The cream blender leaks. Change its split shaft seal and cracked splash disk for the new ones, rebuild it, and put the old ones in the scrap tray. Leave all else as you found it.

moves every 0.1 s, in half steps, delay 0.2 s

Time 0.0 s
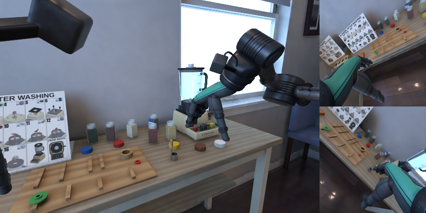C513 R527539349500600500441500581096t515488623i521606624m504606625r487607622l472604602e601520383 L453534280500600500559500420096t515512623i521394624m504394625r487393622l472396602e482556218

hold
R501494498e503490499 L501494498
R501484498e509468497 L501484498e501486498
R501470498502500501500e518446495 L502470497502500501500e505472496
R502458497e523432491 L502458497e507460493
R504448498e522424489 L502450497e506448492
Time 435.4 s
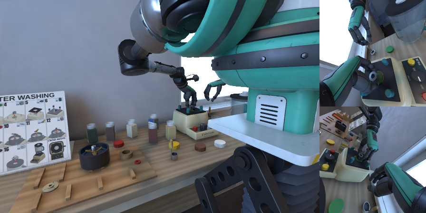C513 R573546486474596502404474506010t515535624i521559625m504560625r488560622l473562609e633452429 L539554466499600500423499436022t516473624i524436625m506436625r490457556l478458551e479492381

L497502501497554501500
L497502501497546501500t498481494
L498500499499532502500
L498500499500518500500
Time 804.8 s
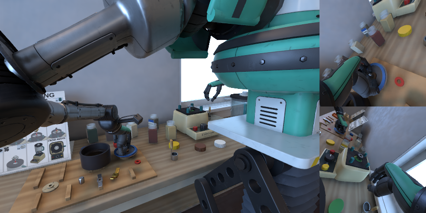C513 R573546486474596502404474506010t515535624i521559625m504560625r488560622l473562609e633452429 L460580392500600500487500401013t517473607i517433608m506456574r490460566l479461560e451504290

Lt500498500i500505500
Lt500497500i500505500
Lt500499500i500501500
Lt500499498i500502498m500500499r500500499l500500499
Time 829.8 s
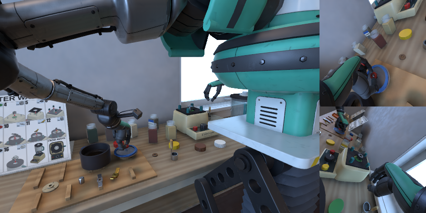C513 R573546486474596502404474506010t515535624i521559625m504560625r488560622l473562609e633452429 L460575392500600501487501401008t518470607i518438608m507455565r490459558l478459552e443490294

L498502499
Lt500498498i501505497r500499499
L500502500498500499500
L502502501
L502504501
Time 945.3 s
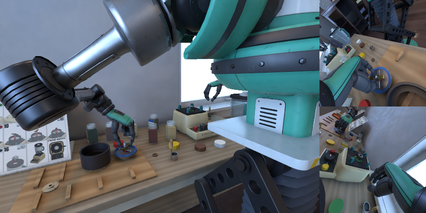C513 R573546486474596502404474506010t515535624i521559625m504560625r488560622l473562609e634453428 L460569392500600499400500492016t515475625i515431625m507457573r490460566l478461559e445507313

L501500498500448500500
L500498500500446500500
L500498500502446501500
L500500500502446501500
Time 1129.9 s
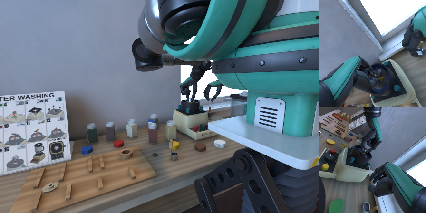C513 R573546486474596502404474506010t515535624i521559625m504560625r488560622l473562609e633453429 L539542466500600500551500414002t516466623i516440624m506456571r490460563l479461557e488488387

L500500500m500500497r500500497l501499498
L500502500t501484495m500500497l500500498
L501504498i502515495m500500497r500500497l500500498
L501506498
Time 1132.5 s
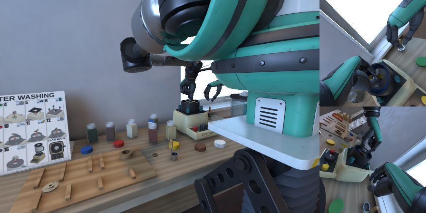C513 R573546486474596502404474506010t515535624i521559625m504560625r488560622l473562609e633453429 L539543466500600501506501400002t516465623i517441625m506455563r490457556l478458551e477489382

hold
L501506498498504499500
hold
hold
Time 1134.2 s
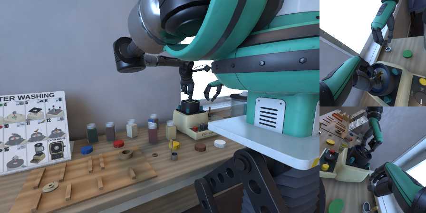C513 R573546486474596502404474506010t515535624i521559625m504560625r488560622l473562609e633453429 L539543466500600501466501406002t517465624i517440625m506455563r490457556l478458551e473489380

hold
hold
hold
hold
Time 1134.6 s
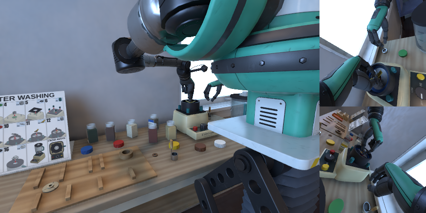C513 R573546486474596502404474506010t515535624i521559625m504560625r488560622l473562609e633453429 L539543466501600500459501409002t517465624i517441625m506455563r490457556l478458551e473489380

L501504498499504502500
L501506498499512502500
L501506498499522502500
L499506497500528500500
L498506499500530500500
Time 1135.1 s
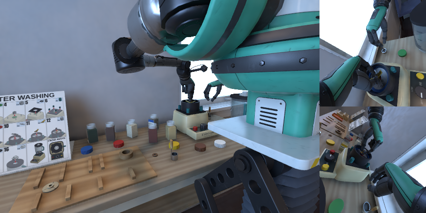C513 R573546486474596502404474506010t515535624i521559625m504560625r488560622l473562609e633453429 L539543466500600500454500411002t518465624i517441625m506455563r490457556l478458551e473489380

L498506499498532499500
L501506498497530501500
L501506498499526502500
L501506498500518500500
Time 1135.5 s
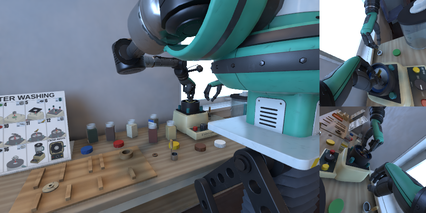C513 R573546486474596502404474506010t515535624i521559625m504560625r488560622l473562609e633453429 L538543466500600500437500422002t518465624i517440625m506455563r490457556l478458551e474490380

L499506497500510500500t498485494i502516494
hold
hold
hold
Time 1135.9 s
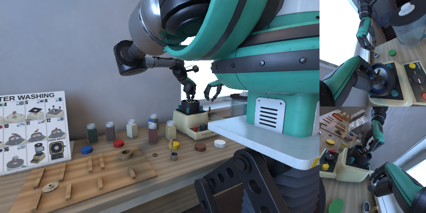C513 R573546486474596502404474506010t515535624i521559625m504560625r488560622l473562609e633453429 L538543466500600501429501429002t518465623i516440625m506455563r490457556l478458551e474491380

hold
L499504497500506500500
L501504498499514502500t497485495
L500506500497522501500
L500506500497528501500
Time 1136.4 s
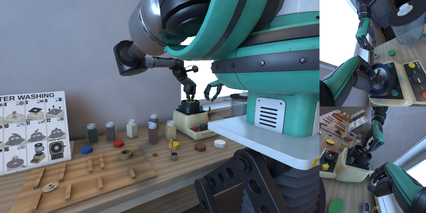C513 R573546486474596502404474506010t515535624i521559625m504560625r488560622l473562609e633453429 L538543466500600501426500432002t518465623i516441625m506455563r490457556l478458551e475491380

L499506497500530500500
L499506497500532500500t496485494
L498506499500530500500
L498506499499526502500
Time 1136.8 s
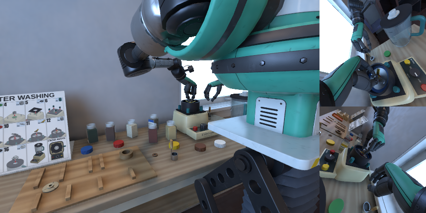C513 R573546486474596502404474506010t515535624i521559625m504560625r488560622l473562609e633453429 L538543466500600500415501448002t518465623i516441625m506455563r490457556l478458551e478492382

L499506497499518502500
L499504497499510502500
hold
L498506499
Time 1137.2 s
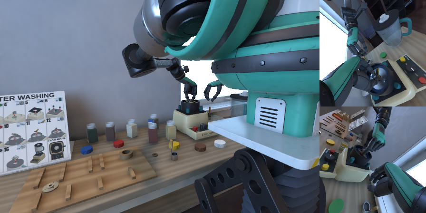C513 R573546486474596502404474506010t515535624i521559625m504560625r488560622l473562609e633453429 L538543466500600500409500459002t518465623i516441625m506455563r490457556l478458551e481492383

Lt495485494i503517493
hold
hold
hold
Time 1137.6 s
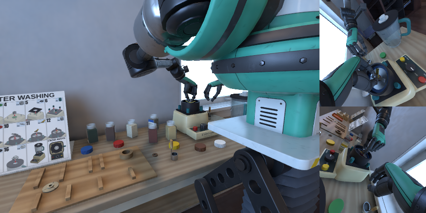C513 R573546486474596502404474506010t515535624i521559625m504560625r488560622l473562609e633453429 L538543466500600500409500459002t517465623i516441624m506455563r490457556l478458551e481492383

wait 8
Lt494485495
hold
Lt495480492i504521491
Lt496478491i504522490
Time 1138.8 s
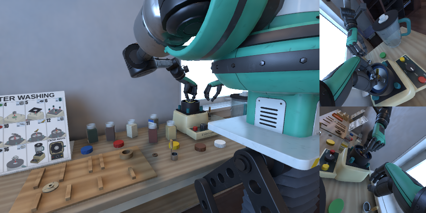C513 R573546486474596502404474506010t515535624i521559625m504560625r488560622l473562609e633453429 L538543466500600500409500459002t516466623i516441624m506455563r490457556l478458551e481492383

L500506500500504500500t499478491i503521491
L500506500500512500500t503479491i501519491
L497506501500518500500t510480492
L497508501500524500500t510479492i501519491
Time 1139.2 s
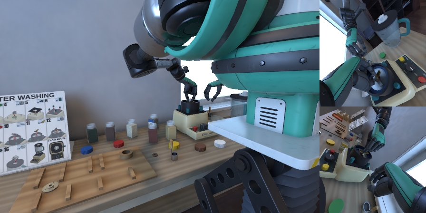C513 R573546485474596502404474506010t515535624i521559625m504560625r488560622l473562609e633453429 L539543466500600500407500462000t507461622i519446623m506455563r490457556l479458551e482492383

L500508500500528500500
L498508499499526502500t512485495l500501500
L494506498499520502500i500516492
Lt507498500
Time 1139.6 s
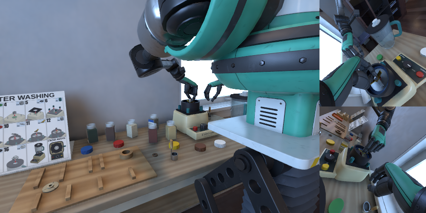C513 R574546486474596502404474506010t515535624i521559625m504560625r488560622l473562609e634453429 L540544466500600500402500479000t510444615i520452621m506454563r490457556l477458551e488491386

L486508500t505498500i501512494l501499500
hold
hold
Lt507494498
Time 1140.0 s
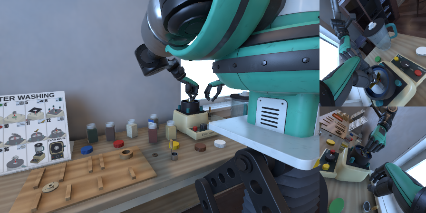C513 R574546485474596502404474506010t515535624i521559625m504560625r488560622l473562609e634453428 L541544466501600500401501484000t510445617i519458619m506454562r490457556l477458551e490491387

Li501508496
hold
Li502509496
hold
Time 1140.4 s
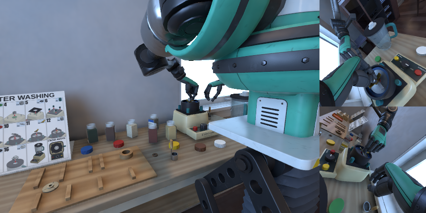C513 R574546485474596502404474506010t515535624i521559625m504560625r488560622l473562609e633453429 L540543466500600500401500483000t512443616i519458619m506455563r490457556l478458551e490491387

Lt505495498
L484512501t506494497i502510495
L496502502500500500500
L493504503
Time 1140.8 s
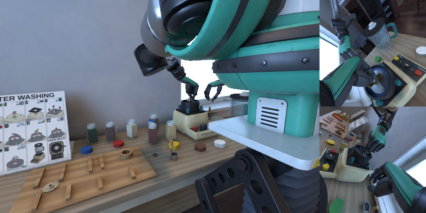C513 R574546485474596502404473506010t515535624i521559625m504560625r488560622l473562609e633453429 L540543466500600500401500483000t511443617i519459620m506455563r490457556l478458551e490491387

L489506502
L486504503499500502500
L487502501
L489502502t506494497
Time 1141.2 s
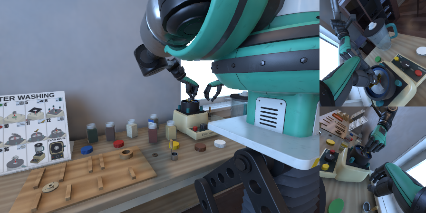C513 R574546486474596502404474506010t515535624i521559625m504560625r488560622l473562609e633453429 L540543466500600500401500484000t511443617i519460620m506455563r490457556l478458551e490491387

hold
Lt506495498
L497500501500500500500t506497499
hold
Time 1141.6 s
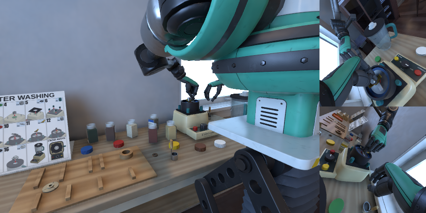C513 R573546486474596502404474506010t515535624i521559625m504560625r488560622l473562609e633453429 L540543466500600500401500484000t512440615i519462619m506455563r490457556l478458551e490491387

hold
hold
hold
Li499494503
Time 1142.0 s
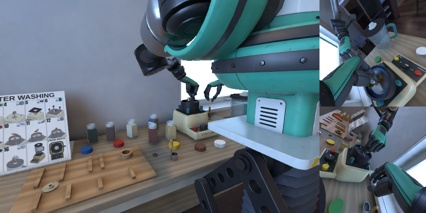C513 R573546486474596502404474506010t515535624i521559625m504560625r488560622l473562609e633453429 L540543466500600500401500484000t512440615i519463618m506455563r490457556l478458551e490491387

Li498490505
Li498489505
Lt506498500i498490504
Li498493502
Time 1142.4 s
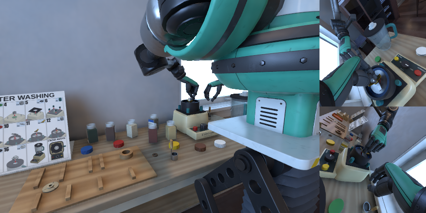C513 R573546486474596502404474506010t515535624i521559625m504560625r488560622l473562609e633453429 L540543466500600500401500484000t511439614i518454623m506454562r490457556l478458551e490491387

Li499495501
Li501495501
Li501495501
Li501495501
Li502495501
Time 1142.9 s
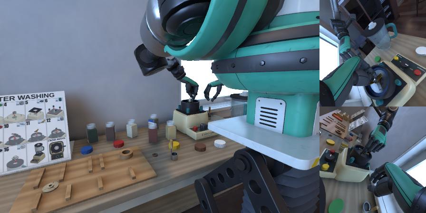C513 R573546486474596502404474506010t515535624i521559625m504560625r488560622l473562609e633453429 L540543466500600500401500484000t512438615i519452623m506455563r490457556l478458551e490491387

Li501495501
hold
Li500494501
Li500493502
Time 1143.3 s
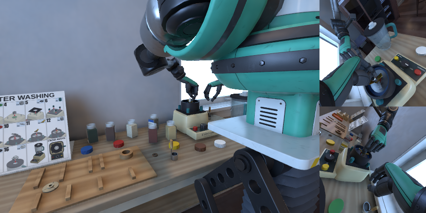C513 R573546486474596502404474506010t515535624i521559625m504560625r488560622l473562609e633453429 L540543466500600500401500484000t513437614i520451621m506455563r490457556l478458551e490491387

L500496500i500492502
L500492500i500492502
L501488498i500491502
L501486498i500490503
L501486498i500490504
L500486500i500489504
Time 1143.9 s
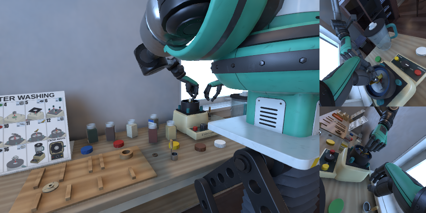C513 R573546486474596502404474506010t515535624i521559625m504560625r488560622l473562609e633453429 L540542466500600500401500484000t513436614i520450621m506455563r490457556l478458551e490490387

L500488500
L500488500
L501486498i500491503
L501488498i500491503
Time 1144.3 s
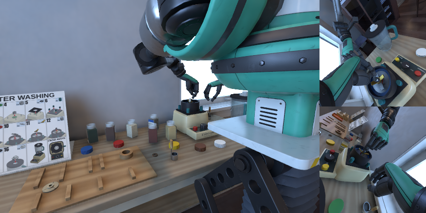C513 R573546486474596502404474506010t515535624i521559625m504560625r488560622l473562609e633453429 L540539466500600500401500484000t513436613i521447622m506455563r490457556l478458551e489489387

L500492500i500491502
L500496500
Li500492502
Li500490502
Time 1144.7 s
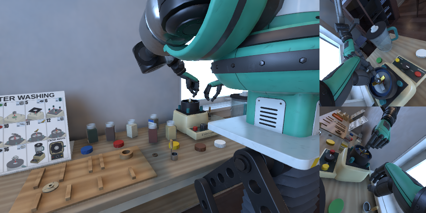C513 R573546486474596502404474506010t515535624i521559625m504560625r488560622l473562609e633453429 L540537466500600500401500484000t513436613i521444623m506455563r490457556l478458551e489488387

hold
Li500491502
Lt502520508i496495502m500501508r500502507l501503506
L500500500500494500500t502536511i496493502
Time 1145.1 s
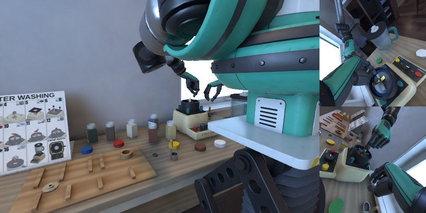C513 R573546486474596502404474506010t515535624i521559625m504560625r488560622l473562609e633453429 L540537466500600500401500484000t514436613i521440624m506455563r490457556l478458551e489488387

L500500500500486500500t502535510l500501505
L498500499500476500500i497497500m500500505r500501505l500500504
L496500499500468500500
L496500499500462500500m500500502
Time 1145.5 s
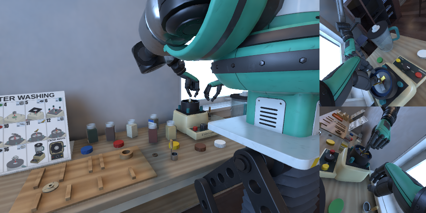C513 R573546486474596502404474506010t515535624i521559625m504560625r488560622l473562609e633453429 L540537466500600500403500478009t515469624i517434626m506456571r490459563l479460557e486489386

L497500501501460498500m500500501
L498502499501462498500e464498485
L496502499500462500500
L496500499500462500500
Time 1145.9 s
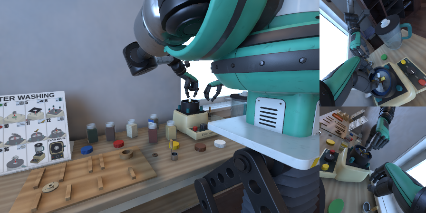C513 R573546486474596502404474506010t515535624i521559625m504560625r488560622l473562609e633453429 L540537466500600500412500453014t515473624i515433625m506456574r490460566l479461560e479490383

L497500498500462500500
L496498499500462500500
L497498501500462500500
L497500501500460500500
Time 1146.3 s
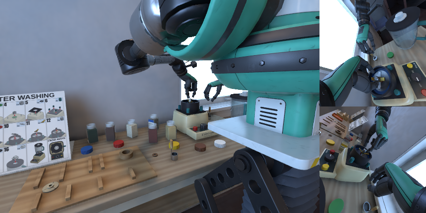C513 R573546486474596502404474506010t515535624i521559625m504560625r488560622l473562609e633453429 L539538466500600500427500431014t515473624i515433625m506456574r490460566l479461560e474489381

L498502499500460500500
L496500499500462500500
L496500499500462500500e497490501
L497500501500462500500e501490503
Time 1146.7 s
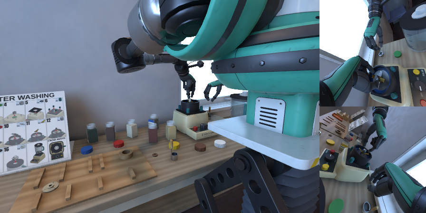C513 R573546486474596502404474506010t515535624i521559625m504560625r488560622l473562609e633453429 L539538466500600500449500414014t515473624i515433625m506456574r490460566l479461560e472488380

L499500502500462500500
L501502498500468500500
L498504499500478500500
L499508497500496500500
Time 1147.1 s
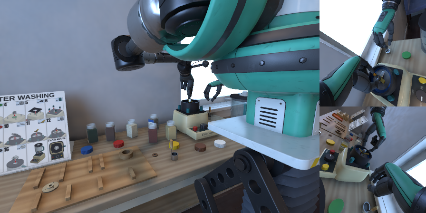C513 R573546486474596502404474506010t515535624i521559625m504560625r488560622l473562609e633453429 L538538466501600500473500404014t515473624i515433625m506456574r490460566l479461560e473487380

L500510500499510502500
L500508500499516502500
L500504500500512500500
L498502499501506498500
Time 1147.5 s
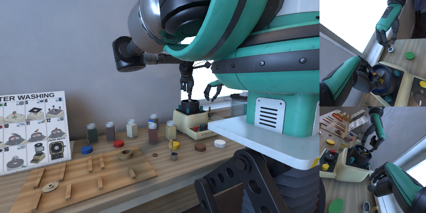C513 R573546486474596502404474506010t515535624i521559625m504560625r488560622l473562609e633453429 L538540466500600500474500403014t515473624i515433625m506456574r490460566l479461560e473488380

hold
L500498500500502500500
L500498500
hold
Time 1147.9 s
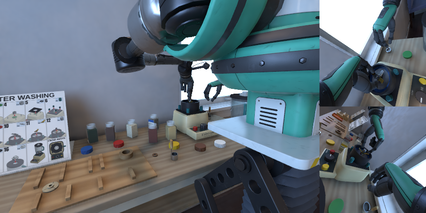C513 R573546486474596502404474506010t515535624i521559625m504560625r488560622l473562609e633453429 L538540466501600500470500405014t515473624i515433625m506456574r490460566l479461560e473488380

hold
L500500500
L500502500500502500500
L500504500500504500500
L500506500500506500500
L503506499500506500500
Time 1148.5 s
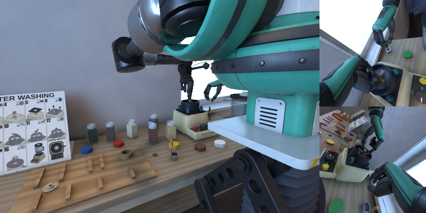C513 R573546486474596502404474506010t515535624i521559625m504560625r488560622l473562609e633453429 L538540466500600500469500405014t515473624i515433625m506456574r490460566l479461560e473488380

L503504499500506500500
L503504499500506500500
L502504501500504500500
hold
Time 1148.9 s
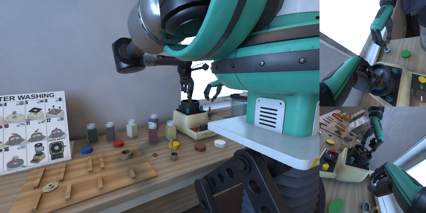C513 R573546486474596502404474506010t515535624i521559625m504560625r488560622l473562609e633453429 L538541466500600500465500406014t515473624i515433625m506456574r490460566l479461560e473489380

hold
hold
L501502498500506500500t500497500i500502500
L501504498500510500500
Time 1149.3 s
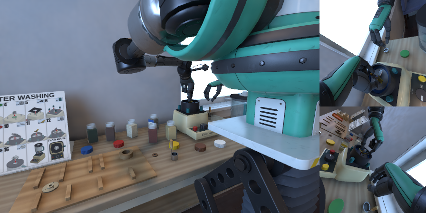C513 R573546486474596502404474506010t515535624i521559625m504560625r488560622l473562609e633453429 L538542466500600500463500407014t515473624i515433625m506456574r490460566l479461560e473489380

L501502498500508500500t501491498i501509498m500500498r500499498l500500498
Lt500499500i500501500m500500501r500499500l500501500
Lt501494498i501506498m500500499r500500499l500500499
Lt501488496i502511496m500500497r500500497l500500497
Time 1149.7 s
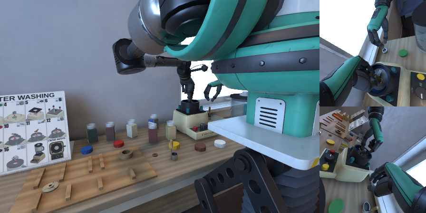C513 R573546486474596502404474506010t515535624i521559625m504560625r488560622l473562609e633453429 L539543466500600500459500409006t515468624i516438625m506456573r490459565l479461559e473490380

Lt501484495i502515495l501500497
Lm500500497r500500497l501499497
L500498500t502485495m500500497r500500497l501499498
L500500500t502484495i502514495m500500497l500500498
L500502500i502515495m500500497r500499497l500500498
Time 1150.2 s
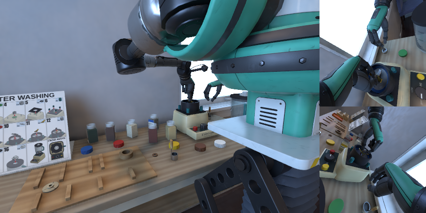C513 R573546486474596502404474506010t515535624i521559625m504560625r488560622l473562609e633453429 L539543466500600500459500409002t515466623i516441624m506456570r490460562l479460555e473490380

L500504500m500500497l500500498
L500506500
L498508499t503483494m500500497r500499498l500499498
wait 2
Lm500499499r500499499l500499499
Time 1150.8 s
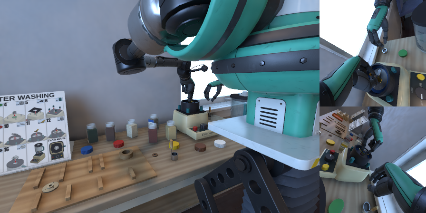C513 R573546486474596502404474506010t515535624i521559625m504560625r488560622l473562609e633453429 L539543466500600500459500409002t515466623i516441624m507456563r490458557l479459551e473490380

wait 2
L500506500500504500500
L500506500500512500500
L498506499499518502500
L498506499499522502500
L500508500499522502500
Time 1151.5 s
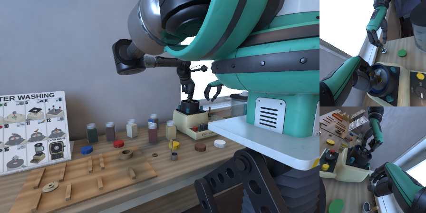C513 R573546486474596502404474506010t515535624i521559625m504560625r488560622l473562609e633453429 L539543466500600501454501411003t515466623i516441624m507455563r490457556l479458551e473490380

L500506500498520499500
L500506500498514499500
L500506500500508500500
hold
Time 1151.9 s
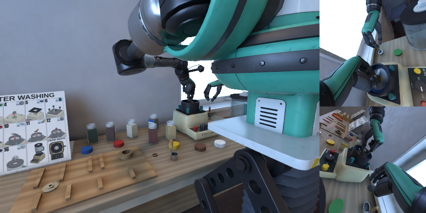C513 R573546486474596502404474506010t515535624i521559625m504560625r488560622l473562609e633453429 L538543466500600500442500418002t517465623i516441624m507455563r490457556l479458551e473491380

Lt499484494
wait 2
L500508500499504502500
L500508500499510502500
L501506498498518499500
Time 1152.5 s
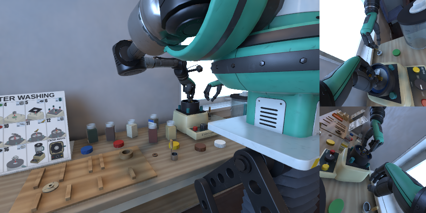C513 R573546486474596502404474506010t515535624i521559625m504560625r488560622l473562609e633453429 L538543466500600500441501419002t517465623i516441624m507455563r490457556l479458551e473491380

L500506500498522499500
L500506500500524500500
L501506498499522502500
L501508498499516502500t497484495i503515494
